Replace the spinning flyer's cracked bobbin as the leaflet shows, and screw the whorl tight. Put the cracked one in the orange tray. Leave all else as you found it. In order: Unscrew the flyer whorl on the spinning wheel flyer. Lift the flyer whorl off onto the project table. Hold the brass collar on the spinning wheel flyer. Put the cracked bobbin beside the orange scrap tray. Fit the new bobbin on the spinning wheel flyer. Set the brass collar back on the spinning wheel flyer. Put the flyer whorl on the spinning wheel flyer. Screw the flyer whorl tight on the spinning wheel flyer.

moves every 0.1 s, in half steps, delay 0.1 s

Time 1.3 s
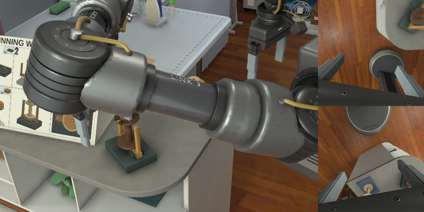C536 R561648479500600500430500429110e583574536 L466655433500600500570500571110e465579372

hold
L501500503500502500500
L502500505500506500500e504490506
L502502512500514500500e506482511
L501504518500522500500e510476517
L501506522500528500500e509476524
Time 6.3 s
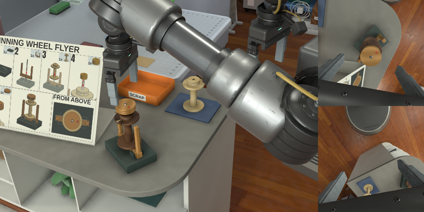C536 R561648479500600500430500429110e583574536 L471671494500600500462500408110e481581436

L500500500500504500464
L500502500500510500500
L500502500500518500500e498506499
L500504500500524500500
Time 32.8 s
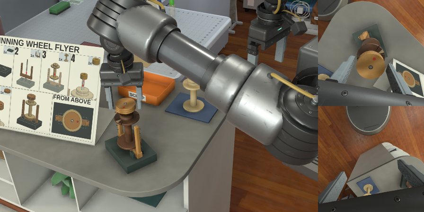C536 R561648479500600500430500429110e583574536 L470684495500600500403500524068e479590438

L500500500500614500500
L500500500500614500500e500500500
L502498501500612500500
L502500501500600500500
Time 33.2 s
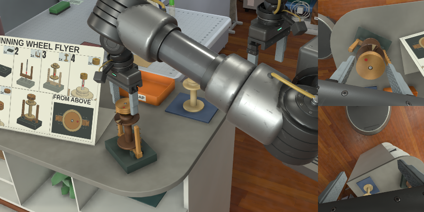C536 R561648479500600500430500429110e583574536 L470684495500600500441500581068e479589438

L500498500500586500500
L501500498500562500500
L501500498500540500500
L501500498500520500500
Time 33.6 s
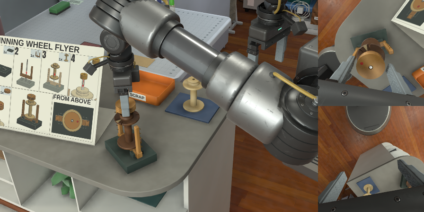C536 R561648479500600500430500429110e583574536 L470684495500600500497500600068e480587438

L500500500
hold
hold
L500500500500500500500
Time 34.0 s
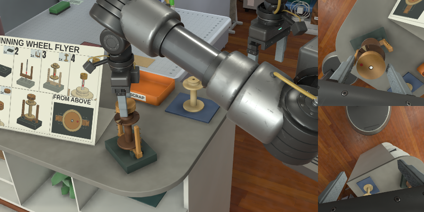C536 R561648479500600500430500429110e583574536 L470684495500600500506500600068e481586438

L500500500500500500460
L500500500500500500460
L500498500500500500460
L500498500500500500460
L500498500500500500490
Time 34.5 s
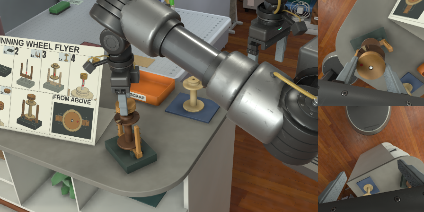C536 R561648479500600500430500429110e583574536 L470684495500600500506500600054e481586438

L500498500500500500490
L500498500500500500490
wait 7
L503496499
hold
hold
L500498500
hold
L500498500500494500500
L501498498500482500500
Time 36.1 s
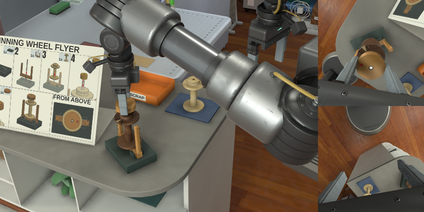C536 R561648479500600500430500429110e583574536 L470684495500600500506500600054e481586438

L501498498500464500500
L502498501500446500500
L502498501500426500500
L502498501500408500500
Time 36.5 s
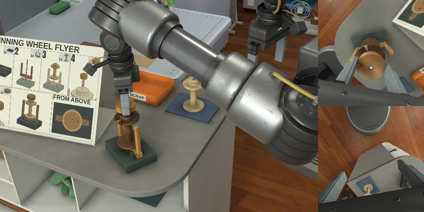C536 R561648479500600500430500429110e583574536 L470684495500600500483500599054e480588438

L500498500500396500500
L500496500500394500500
L501496498502394501500
L500496500502394501500
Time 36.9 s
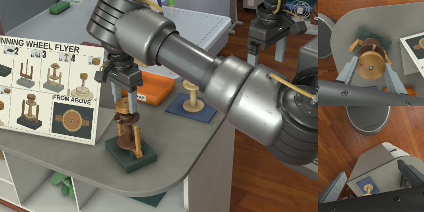C536 R561648479500600500430500429110e583574536 L470684495500600500425500567054e478592437

L500498500500392500500
L500498500500392500500e498506499
L501498498500394500500e499498497
L501498498500394500500e500498500
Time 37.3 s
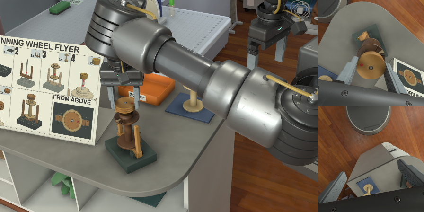C536 R561648479500600500430500429110e583574536 L470684495500600500400500499054e476596436

L501498498500394500500e502494501
L500498500500392500500
L500496500500392500500e502494501
L500498500499392502500
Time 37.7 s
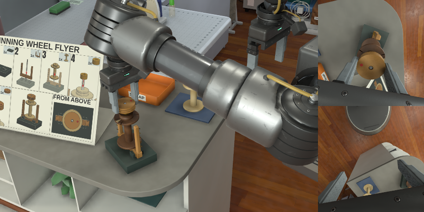C536 R561648479500600500430500429110e583574536 L470683494500600500433500426054e476595436

L502498501499392502500e502496501
L503498499500392500500e500500500
L500496500500394500500e502496501
L501498498500394500500e500500500
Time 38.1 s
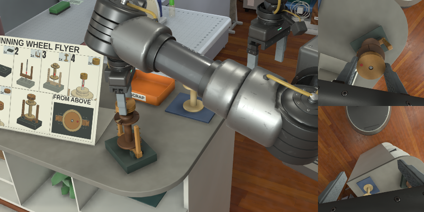C536 R561648479500600500430500429110e583574536 L471683495500600500492500400054e476595436

L500498500500392500500e502496501
L501498498500392500500
L500496500500394500500e501498503
L500498500500392500500e503496503
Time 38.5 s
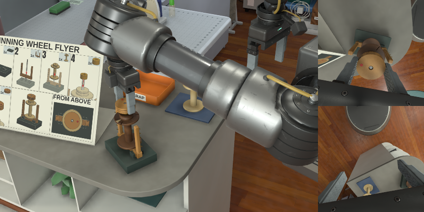C536 R561648479500600500430500429110e583574536 L471683495500600500561500421054e476596436

L500498500500392500500e503494503
L501498498500392500500e500500500
L501496498500394500500e500498500
L501496498500392500500e501500503
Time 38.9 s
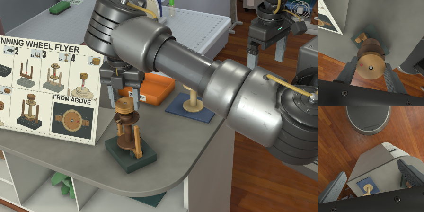C536 R561648479500600500430500429110e583574536 L470683495500600500599500483054e476595436

L500496500500392500500e501500503
L500498500500392500500
L500498500500400500500e496512498
L500498500500412500500e500502500
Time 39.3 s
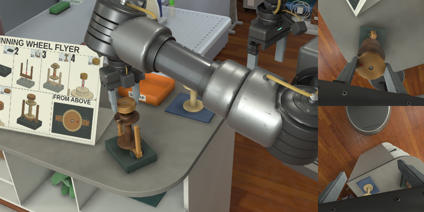C536 R561648479500600500430500429110e583574536 L470683495500600500584500554054e476596436

L500496500500432500500
L500496500500452500500
L501498498500470500500
hold
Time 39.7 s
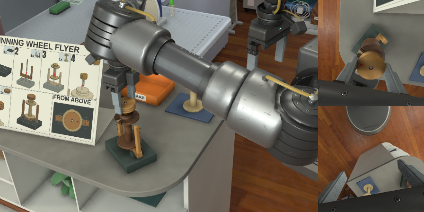C536 R561648479500600500430500429110e583574536 L470683495500600500546500589054e476597436

hold
hold
L502498501500500500515
L502498501500500500513
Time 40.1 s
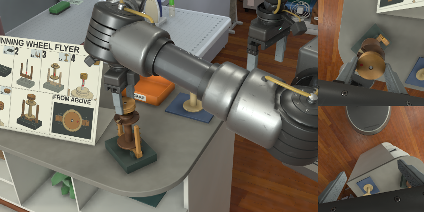C536 R561648479500600500430500429110e583574536 L470683495500600500543500590054e475598436

hold
L501498498
hold
hold
hold
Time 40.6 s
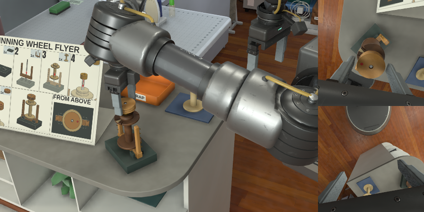C536 R561648479500600500430500429110e583574536 L470683495500600500543500590067e475597436

L500500500
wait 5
L500502500
hold
hold
hold
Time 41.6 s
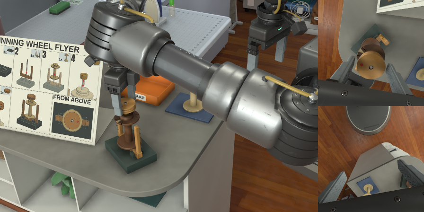C536 R561648479500600500430500429110e583574536 L470683495500600500543500590067e475598436

L502498501500512500500
L502498501500528500500
L500500500500550500500e505482502
L498500499500568500500
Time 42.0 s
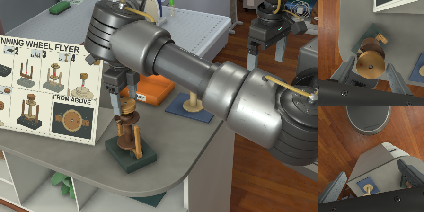C536 R561648479500600500430500429110e583574536 L470683495500600500554500584067e476597436

L500498500500588500500
L501500498500602500500
L500500500500612500500
L500500500500616500500e515472506
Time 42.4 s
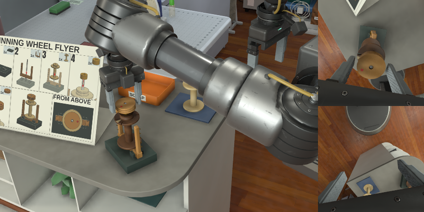C536 R561648479500600500430500429110e583574536 L470683495501600500593500537067e477593437

L502500501500614500500
L500498500502614501500e504488500
L500500500502616501500e497500497
L501500498500614500500e496506498
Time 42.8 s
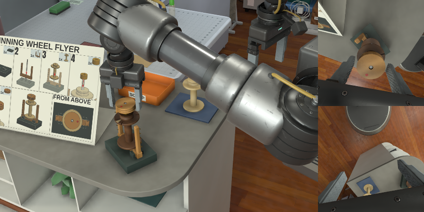C536 R561648479500600500430500429110e583574536 L471683495500600500591500459067e479589437

L500500500500614500500
L500500500500614500500e500500500
L502498501500614500500e500500500
L502500501500614500500e500502500
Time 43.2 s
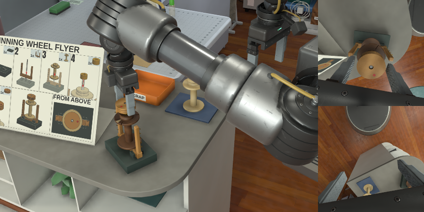C536 R561648479500600500430500429110e583574536 L471683495500600500535500406067e479589437

L500500500500614500500e500500500
L498500499500614500500e499500497
L500500500500614500500e498504499
L501500498500614500500e498504499
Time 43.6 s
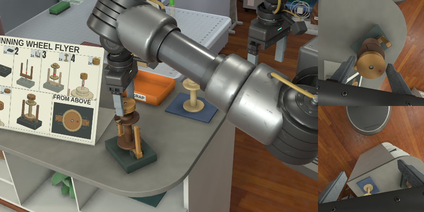C536 R561648479500600500430500429110e583574536 L470683495500600500458500409067e479590437

L500500500502614501500
L500500500502614501500e500498500
L500500500500616500500
L500500500500614500500e500500500
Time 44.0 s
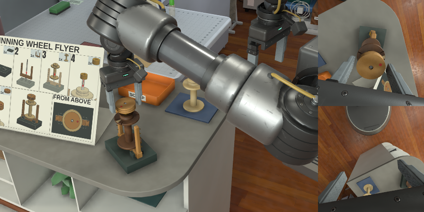C536 R561648479500600500430500429110e583574536 L470684494500600500403500475067e479589437

L500498500500616500500e498502499
L503500499500614500500e496506498
L500500500500614500500e498504499
L500500500500614500500e500502500
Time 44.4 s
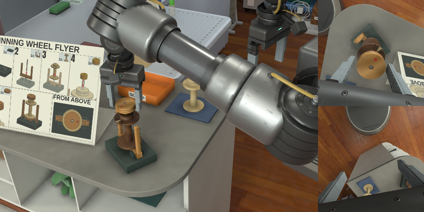C536 R561648479500600500430500429110e583574536 L470684495500600500410500543067e479590437

L500500500500614500500
L500500500500612500500
L500498500500600500500
L502500501500584500500
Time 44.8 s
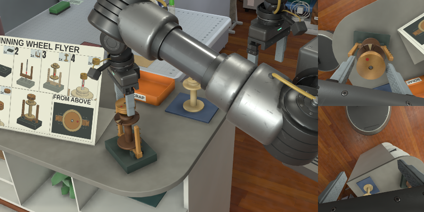C536 R561648479500600500430500429110e583574536 L470684495500600500466500594067e480588438

L500500500500562500500
L500500500500542500500
L500500500500520500500
L500500500500508500500
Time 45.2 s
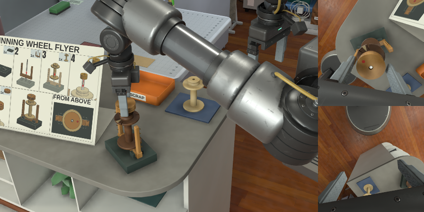C536 R561648479500600500430500429110e583574536 L470684495500600500505500600067e482585439

hold
hold
L500498500500498500460
L500498500500498500460
L500498500500500500460
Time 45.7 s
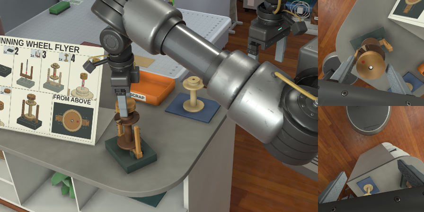C536 R561648479500600500430500429110e583574536 L470684495500600500506500600067e482585439

hold
L500500500500500500460
L501500498500500500490
L501500498500500500490
L501500498500500500490
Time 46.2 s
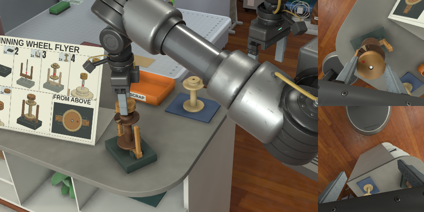C536 R561648479500600500430500429110e583574536 L470683495500600500506500600055e482585438

L500500500
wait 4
L500500500500488500500
L500500500500474500500
L500500500500454500500
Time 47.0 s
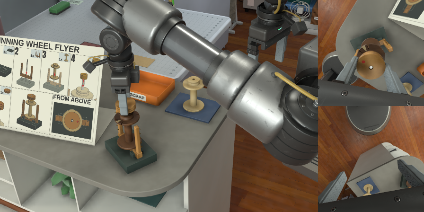C536 R561648479500600500430500429110e583574536 L470683495500600500501500600055e481586438

L500500500500436500500
L500500500500416500500
L500500500500402500500
L500500500500396500500
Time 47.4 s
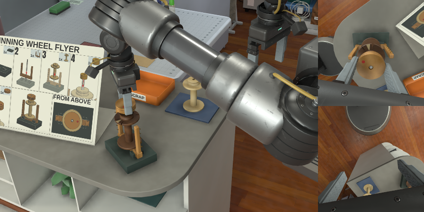C536 R561648479500600500430500429110e583574536 L470683495500600500463500593055e480588438

L500500500500392500500
L500500500500394500500
L500500500500394500500
L500500500500392500500
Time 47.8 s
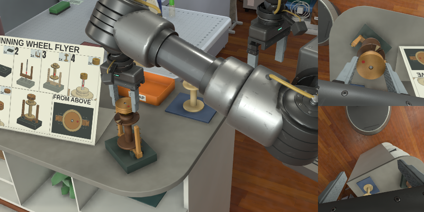C536 R561648479500600500430500429110e583574536 L470683494500600500410500544055e477593437

L500500500500392500500e496512500
L500500500500392500500
L500500500500394500500e501498503
L500500500500394500500e502496501
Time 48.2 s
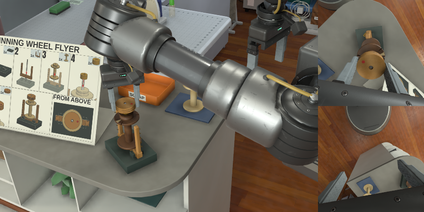C536 R561648479500600500430500429110e583574536 L470683494500600500404500472055e476596436

L500500500500394500500e502496501
L500500500500392500500e502496501
L500500500500392500500
L500500500500392500500e501500503
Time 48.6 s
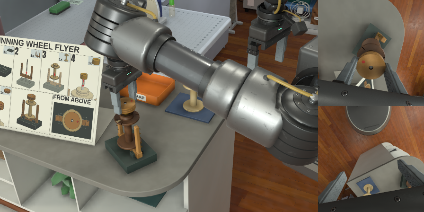C536 R561648479500600500430500429110e583574536 L470683494500600500448500415055e476595436

L500500500500392500500
L500500500500392500500e503494503
L500500500500392500500
L500500500500392500500e503496503
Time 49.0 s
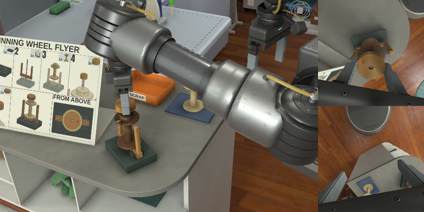C536 R561648479500600500430500429110e583574536 L471683495500600500519500402055e476596436

L500500500500394500500
L500500500500394500500e502496501
L500500500500392500500e500500500
L500500500500392500500e502494501
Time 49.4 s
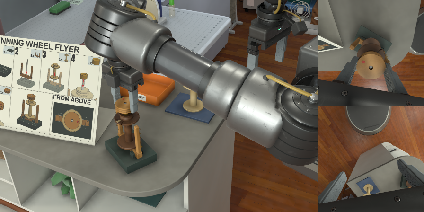C536 R561648479500600500430500429110e583574536 L471683495500600500580500440055e476596436

L500500500500392500500
L500500500500394500500e500500500
L500500500500392500500e500500500
L500500500500392500500e502496501
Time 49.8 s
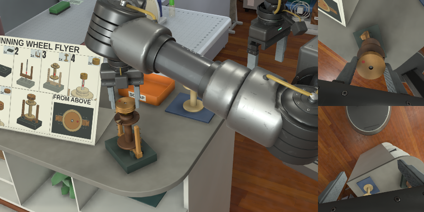C536 R561648479500600500430500429110e583574536 L470683495500600500598500519055e476595436

L500500500500394500500
L500500500500406500500
L500500500500420500500
L500500500500442500500e498506499
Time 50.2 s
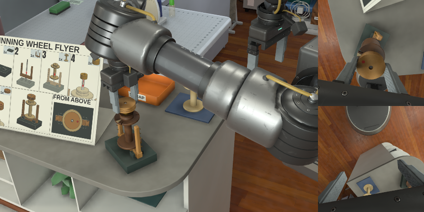C536 R561648479500600500430500429110e583574536 L470683495500600500569500573055e476597436

L501500498500460500500
L501500498500480500500
hold
L500500500
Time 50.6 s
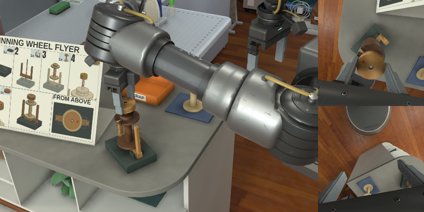C536 R561648479500600500430500429110e583574536 L470683495500600500543500590055e475598436

hold
hold
L502498501
hold
L500496500
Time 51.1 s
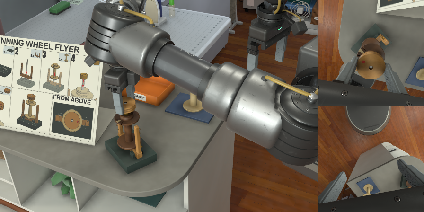C536 R561648479500600500430500429110e583574536 L470683495500600500543500590055e475598436

L500494500
hold
hold
hold
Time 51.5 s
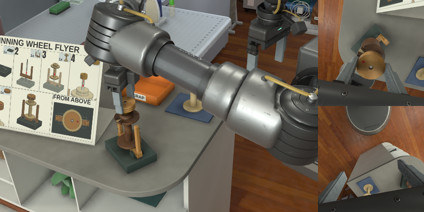C536 R561648479500600500430500429110e583574536 L470683495500600500543500590055e475598436

L500498500500500500514
L500498500500500500513
hold
hold
hold
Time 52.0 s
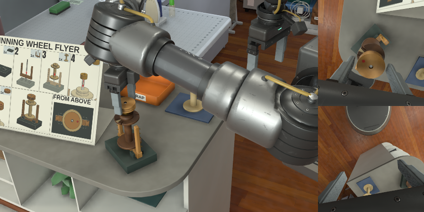C536 R561648479500600500430500429110e583574536 L470682495500600500543500590068e475598436

hold
L501500498500512500500
L501500498500526500500
L500500500500548500500
L502500501500568500500
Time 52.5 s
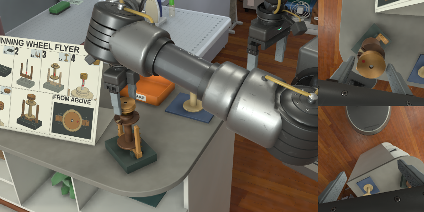C536 R561648479500600500430500429110e583574536 L470683495500600500553500585068e476597436

L502500501500590500500
L500500500500606500500e508474501
L500500500500614500500
L500500500500614500500
